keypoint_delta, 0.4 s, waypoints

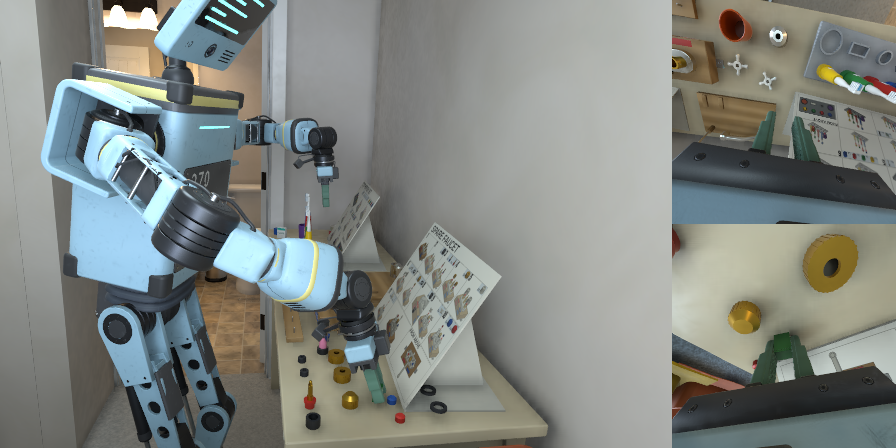R 103 500 786, 33 94 -6, 19 0 98, 20. L -21 270 1499, 9 100 1, -8 0 100, 24. Base. Camera 1317, 1 22 98, 100 -4 0

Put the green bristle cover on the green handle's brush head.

R496479501504500519496500480 B500500500
